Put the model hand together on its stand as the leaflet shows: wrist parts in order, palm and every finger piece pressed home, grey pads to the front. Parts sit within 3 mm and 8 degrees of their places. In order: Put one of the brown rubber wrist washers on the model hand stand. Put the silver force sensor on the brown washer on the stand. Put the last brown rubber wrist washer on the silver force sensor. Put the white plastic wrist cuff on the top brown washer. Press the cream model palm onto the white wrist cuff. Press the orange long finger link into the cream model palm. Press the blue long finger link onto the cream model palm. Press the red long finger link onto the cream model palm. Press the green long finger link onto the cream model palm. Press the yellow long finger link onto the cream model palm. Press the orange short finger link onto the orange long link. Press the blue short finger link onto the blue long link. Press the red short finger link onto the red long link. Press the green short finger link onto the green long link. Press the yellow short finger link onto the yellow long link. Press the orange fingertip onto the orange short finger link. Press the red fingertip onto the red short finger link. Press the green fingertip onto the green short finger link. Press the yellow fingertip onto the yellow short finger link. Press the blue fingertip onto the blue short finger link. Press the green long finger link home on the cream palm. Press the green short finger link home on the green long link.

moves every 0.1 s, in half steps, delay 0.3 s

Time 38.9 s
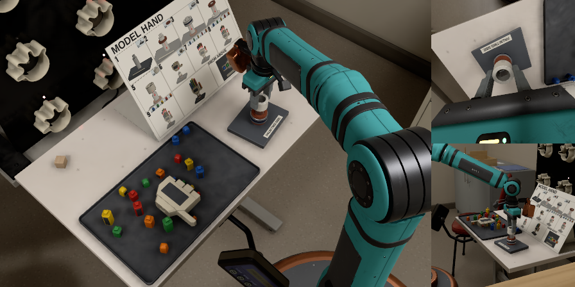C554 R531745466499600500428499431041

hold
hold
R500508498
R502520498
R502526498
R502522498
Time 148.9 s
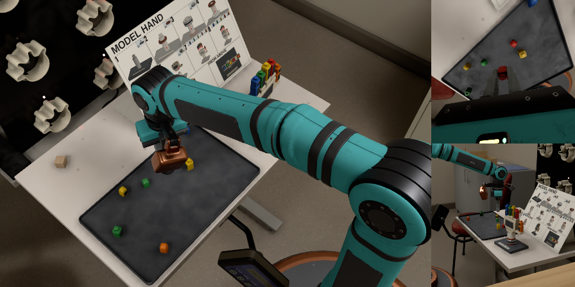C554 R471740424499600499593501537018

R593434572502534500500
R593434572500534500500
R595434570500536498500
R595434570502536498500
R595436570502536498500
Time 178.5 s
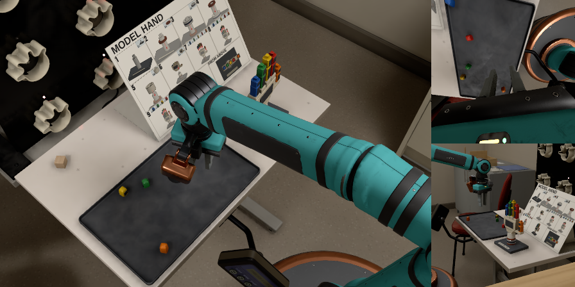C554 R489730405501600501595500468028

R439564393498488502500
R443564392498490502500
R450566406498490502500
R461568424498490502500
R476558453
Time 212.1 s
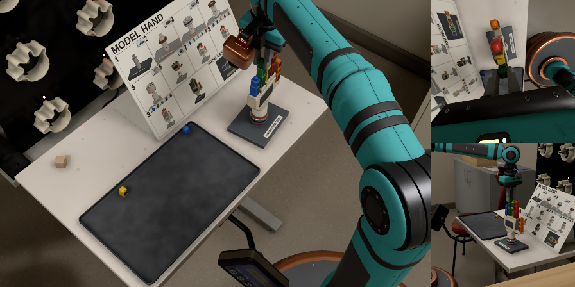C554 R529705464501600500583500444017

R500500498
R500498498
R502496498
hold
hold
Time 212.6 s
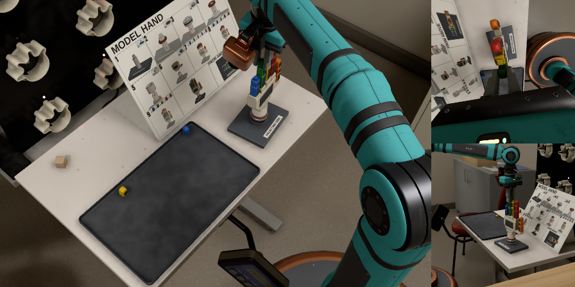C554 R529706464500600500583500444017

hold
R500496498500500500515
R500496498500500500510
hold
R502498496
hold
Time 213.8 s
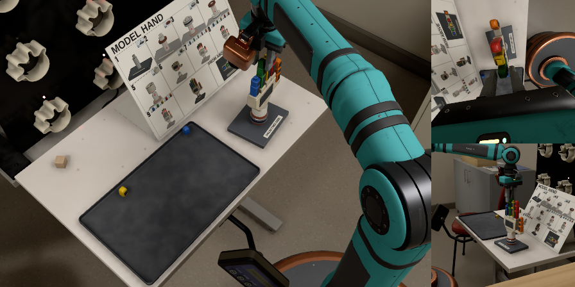C554 R529706464500600500583500444027

R440454461
R418502448500500500503
R403546438
R399564434
R399570434500500502496
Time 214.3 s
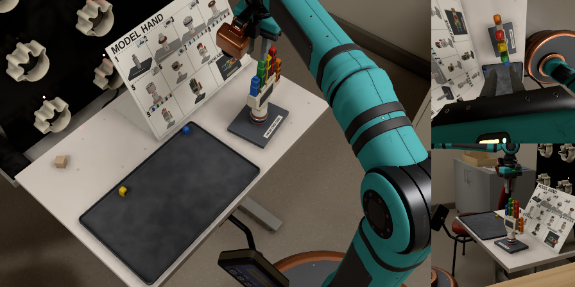C554 R524694461500600500583500444027

R399572434
R399570436
R401570438
R401570438
R401572438
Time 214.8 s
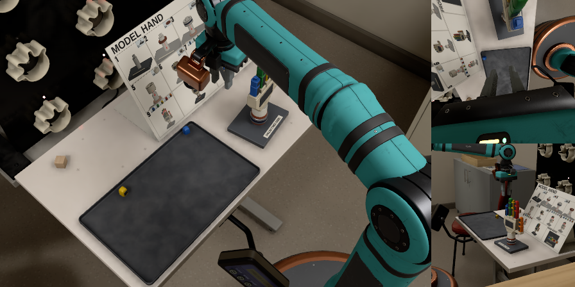C554 R502707447501600500583499444026

R399572438
R399572438
R399570436
R399570436
R399572436
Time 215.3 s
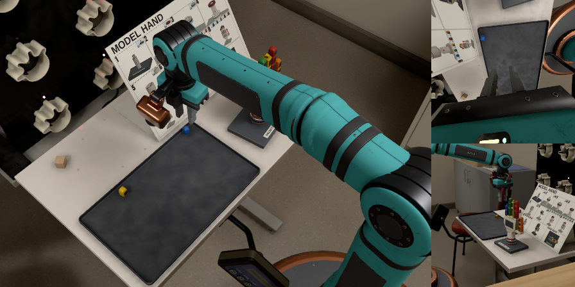C554 R480723434501600501583500444026

R399572436498498502503
R401572436
R405572438498500502496
R416576446500500502500
R430578457
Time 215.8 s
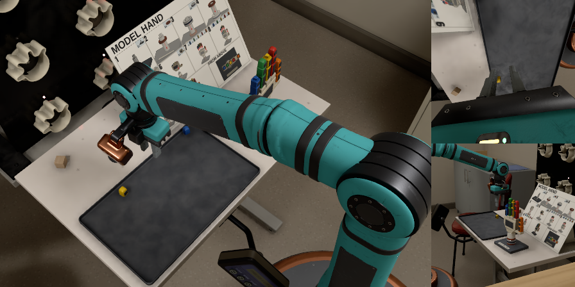C554 R458739421501600500583500444029

R457566472
R479546485
R494522496
R500508498
hold
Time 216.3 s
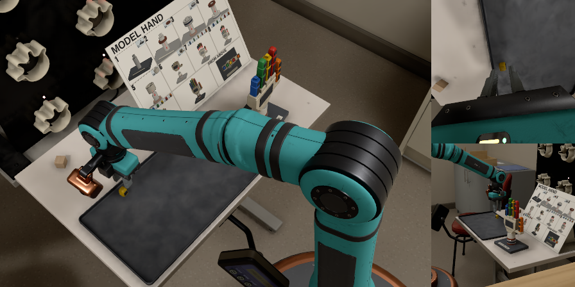C554 R440755410501600500583499444025

hold
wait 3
R502500502
hold
hold
hold
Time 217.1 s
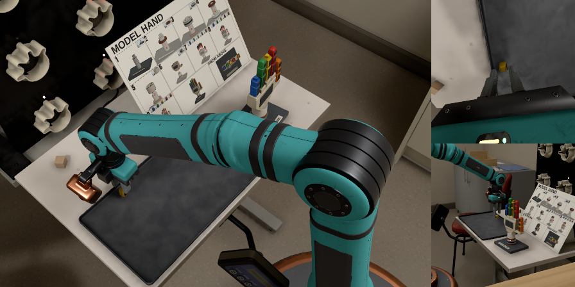C554 R440758409500600500583500444025

R502506498
R502516498500502500500
R502520498
R500518500
R500512500
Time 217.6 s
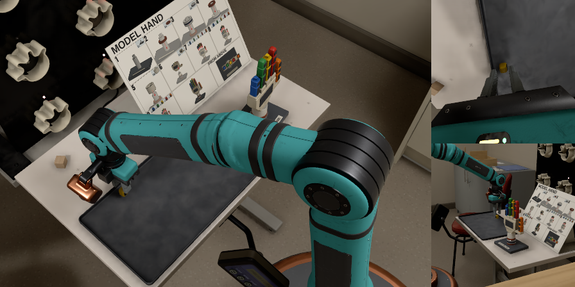C554 R440759410500600500583500444025

hold
R502502498
hold
R502498498500502500484
hold
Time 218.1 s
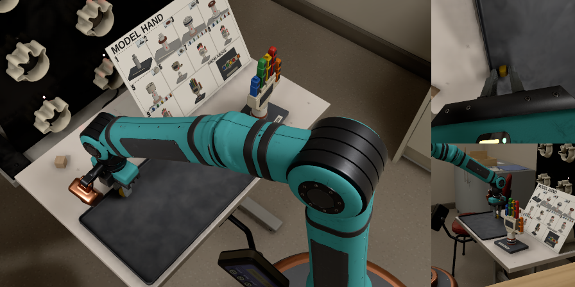C554 R440763410500600500583500444025

R500498500
hold
R500490500
R502474500
R514450507
R537428520
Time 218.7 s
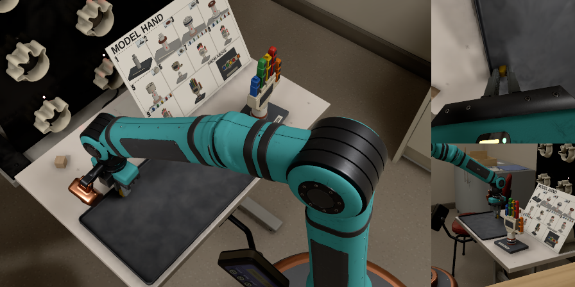C554 R440763409500600500582500443016

R562418535
R580420549500500500500
R591424556
R595428560
R597428560
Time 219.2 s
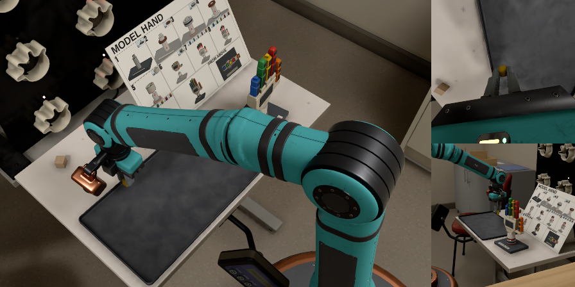C554 R445752413500600500582500443016

R599428560
R599428562
R599428562
R597426562
R597426562
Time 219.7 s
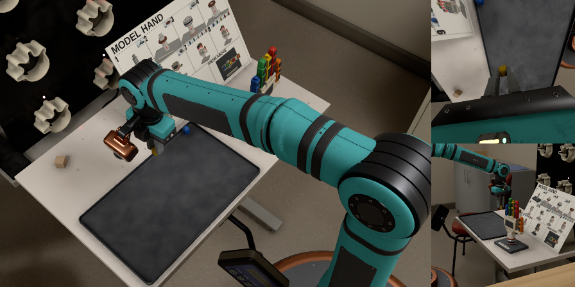C554 R465736426499600499582500443016

R597426560
R597428560
R599428558
R597428560
R597428560
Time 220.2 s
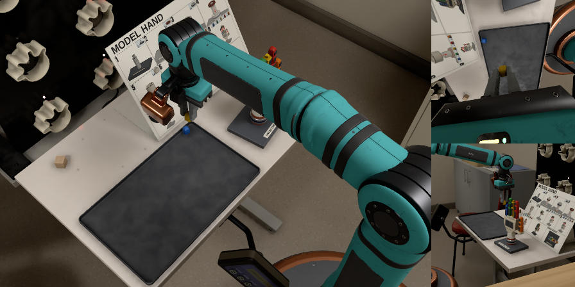C554 R486721439499600500582500443016

R597428560
R597428560
R597428562
R597430562
R601432564
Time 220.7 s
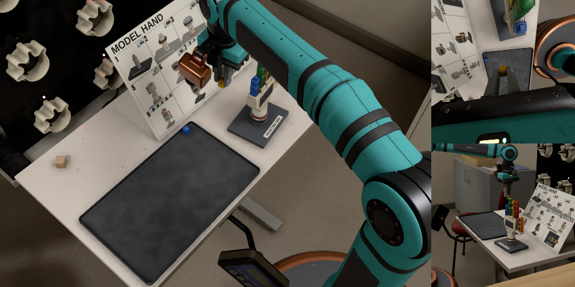C554 R507705453499600500582500443016

R588458554
R566500541
R539532522
R518540509
R506530502
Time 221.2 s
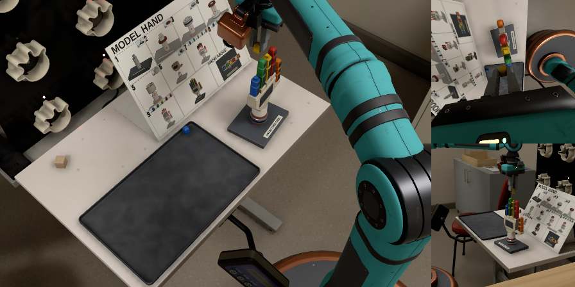C554 R528691466499600500582500443016

R502518498
hold
R502502498
hold
hold
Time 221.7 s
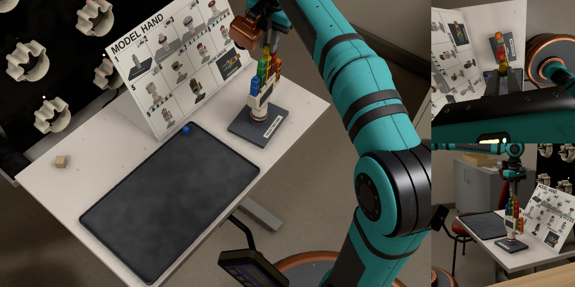C554 R533697469500600500582500443016

R500500498502498502500
R500502498
R502504496
R502506496
R502508496
R500510498
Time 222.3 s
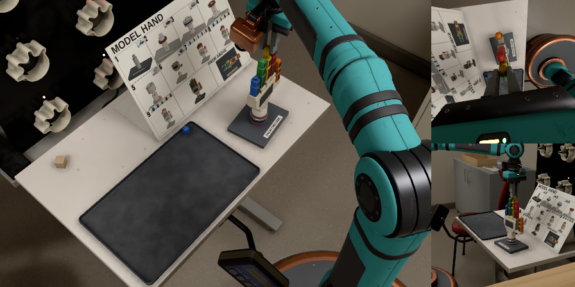C554 R533698470500600500583501444016

R500510498
R500510498
R502508498
hold
R502504498
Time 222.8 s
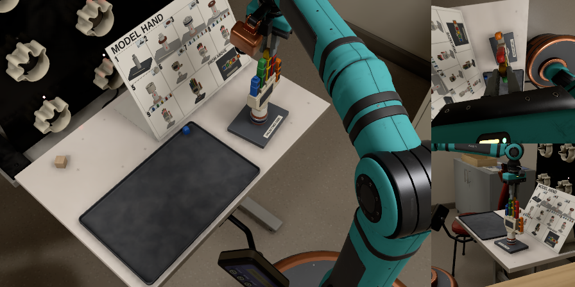C554 R533701469499600500583501444016

R502502498
R500500498
R500498498
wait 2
R502498498500498500514
R502498498500498500511
hold
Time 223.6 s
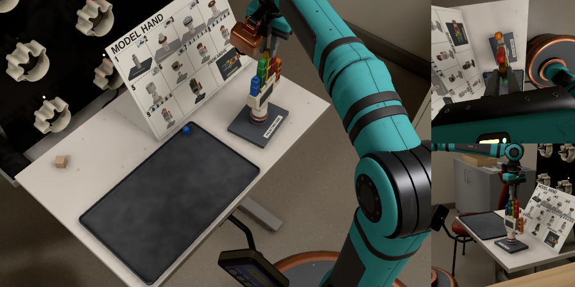C554 R533701469500600500583501444016

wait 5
R500496496
hold
hold
hold
R500482496
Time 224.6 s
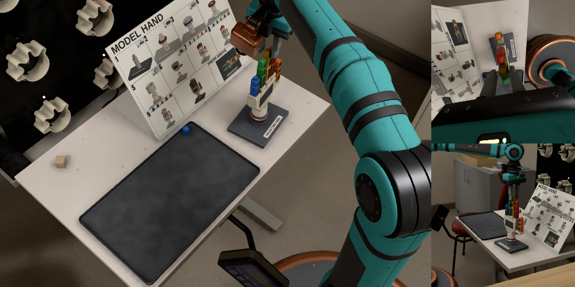C554 R533701469500600500583500445027

R498464496502502500500
R488440493502506500500
R472436491500510500500
R443474486500514500500
R419528483500514500500
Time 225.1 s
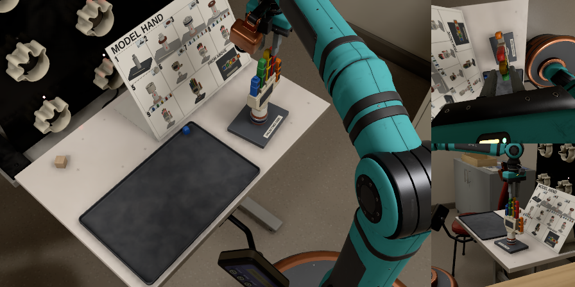C554 R533698469500600501583501444027

R405570478500514500500
R403582478500516500500
R403586478500516502500
R403586480500516502500
R403588478500516502500
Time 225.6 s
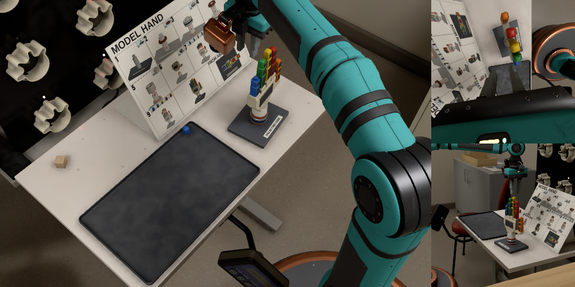C554 R518699466500600501577500436027

R403586478500516502500
R405588478500516502500
R409592478498516502504
R421600481500516502500
R433610485500516502500
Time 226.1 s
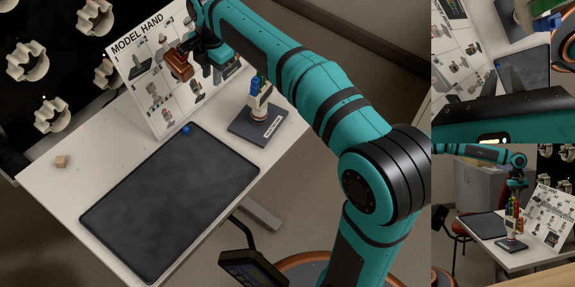C554 R496719462500600501568500427027

R452618490500516502497
R468622491500516502500
R482608495500512500500
R492586496500508500500
R498558498
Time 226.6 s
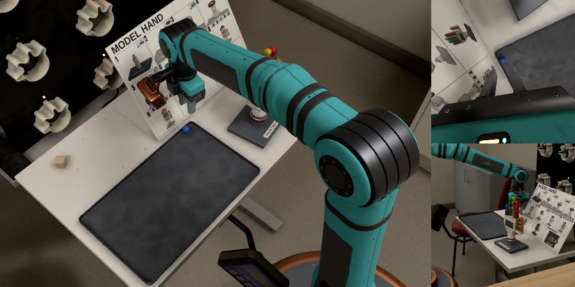C554 R481742459500600500558500419028

R502536496
R502516498
R502504498
hold
hold
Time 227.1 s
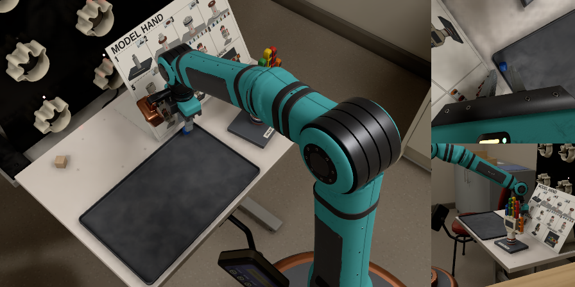C554 R479759459500600500554500416028

R500506498
R500514498
R500518496
R500514496
R502508496
R502504498
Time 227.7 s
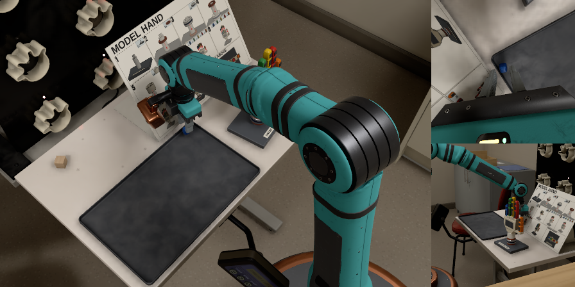C554 R479760459500600500555500416028

hold
hold
R500498498500502500481
hold
hold
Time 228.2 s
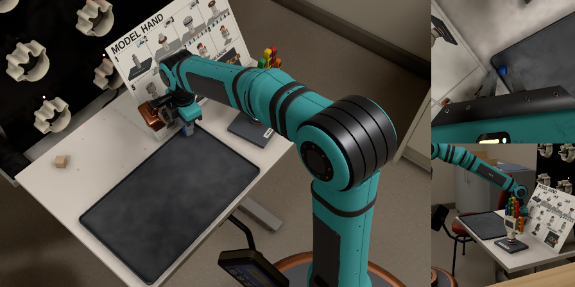C554 R479763459500600500555500416028

hold
R500490498
R500476498500502502500
R502454498500510502504
R504432498500524500500
R504420500500536500500
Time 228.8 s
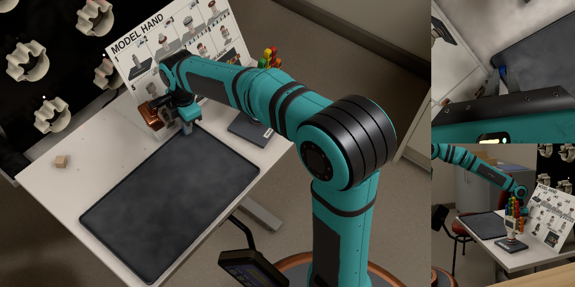C554 R479763459500600500554500416016

R502414500500544500500
R504416498500546500500
R506416498502548500500
R508422496500548498500
R510426496500548500500
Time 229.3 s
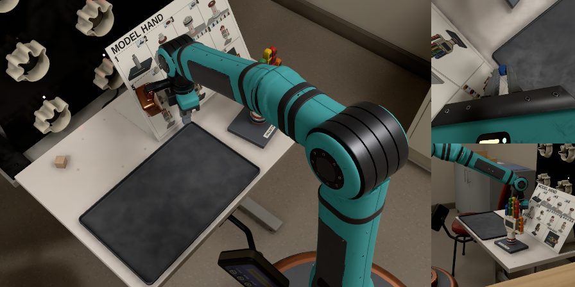C554 R480749459500600500537500407016

R510432496500546500500
R512434497500546500500
R514438497500546500500
R514442497500546500500
R516446497500546500500
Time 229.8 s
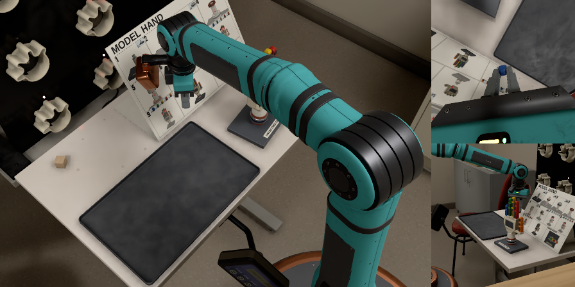C554 R481733458500600500501500400016

R516450497500546500500
R518454499500548498500
R520458499500548498500
R522464499500546500500
R522468497502546500500
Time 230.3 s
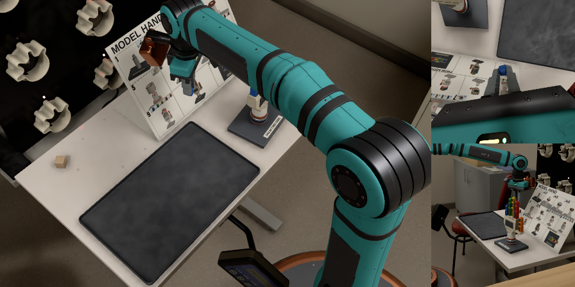C554 R484720458499600500466500406016

R524472497502546500500
R526474497500546500500
R534474497500546500500
R544472496500546500500
R552470498500546498500
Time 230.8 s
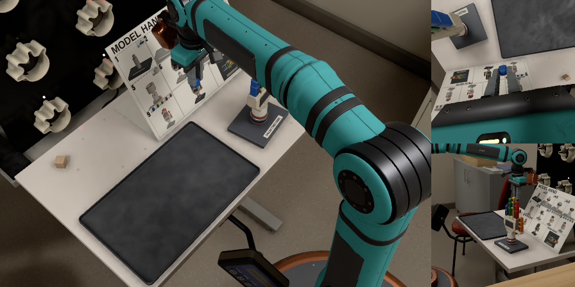C554 R489713458500600500435500424016

R554468498500546498500
R556466498500546498500
R556466496502546500500
R558466497502548500500
R556468498500548500500
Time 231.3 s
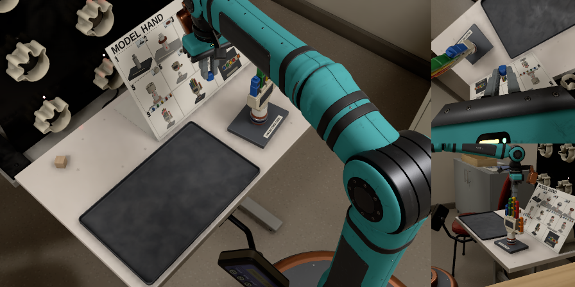C554 R498707458500600500412500452016

R556466498500546498500
R556468498500546498500
R556470498500546498500
R552476498500546500500
R548484498500546500500
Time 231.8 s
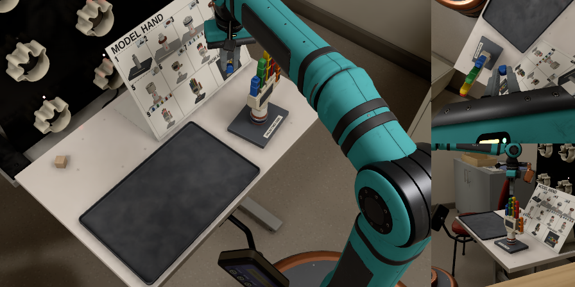C554 R510701458500600500401500486016

R542494496500546500500
R534504497500548500500
R526516497500548498500
R520526497500546498500
R514534497500542498500
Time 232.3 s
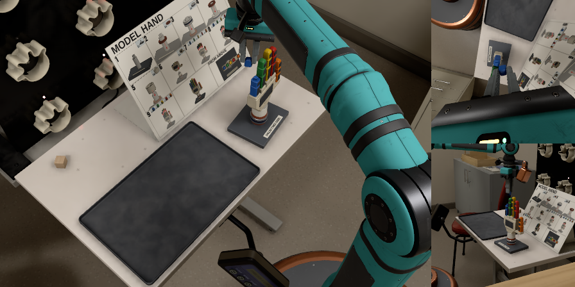C554 R521696458500600500402500522016

R508534498502532500500
R504532498502520500500
R502526498
R502516496500504500500
R502508496
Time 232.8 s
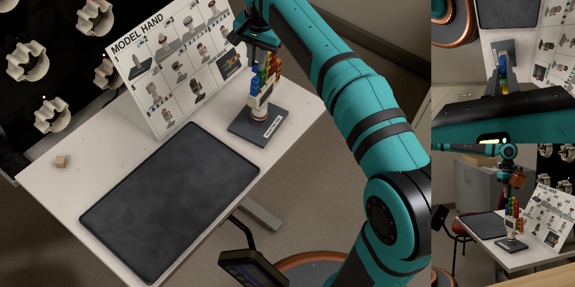C554 R525702458500600500415501553016

hold
hold
hold
R500500498
R500502500
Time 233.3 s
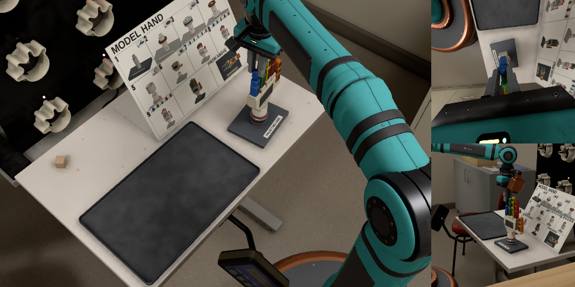C554 R526706458500600500417500556016

R500504500
R502504498
R502506496
R502508496
R500510498
R500510498
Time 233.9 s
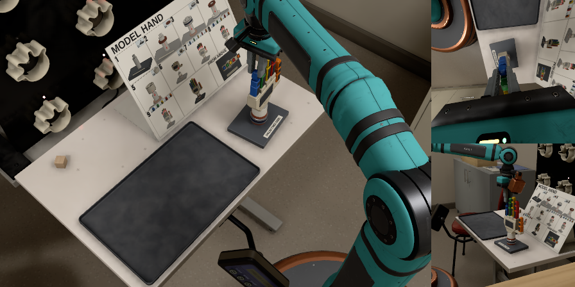C554 R526707458500600500417500556016

hold
R502506496
R502502496
R500500496
R500498498
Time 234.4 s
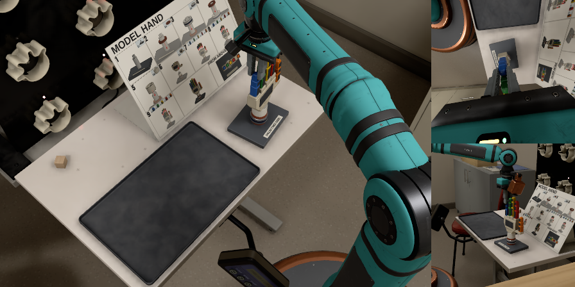C554 R526709458500600500417500556016

hold
hold
R502496496500500500515
R502496496500500500511
hold
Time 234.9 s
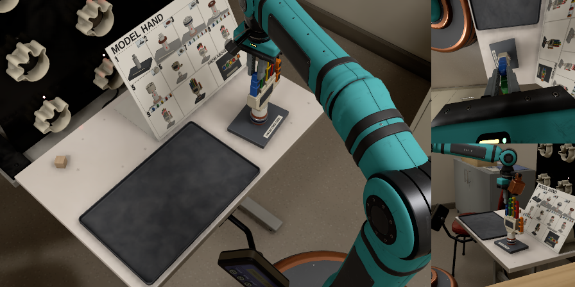C554 R526709458501600500417501556016

R500498498
hold
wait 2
R502484498
R502468498500500500509
R502440498
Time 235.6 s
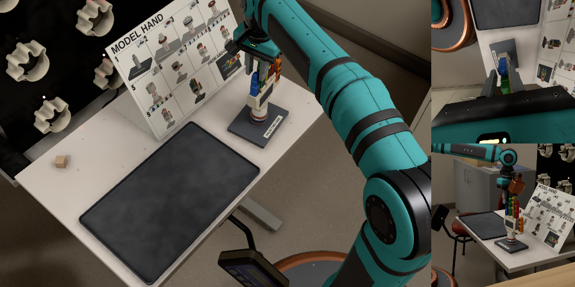C554 R526709458501600500417501556027

R502418496500500500511
R505402482
R511396466500500500509
R518404447
R521418439500500502504
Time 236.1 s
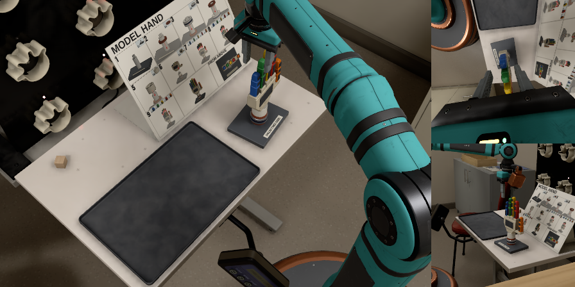C554 R526696458501600500417501556047

R518440447
R512458461500500500500
R507478478
hold
hold
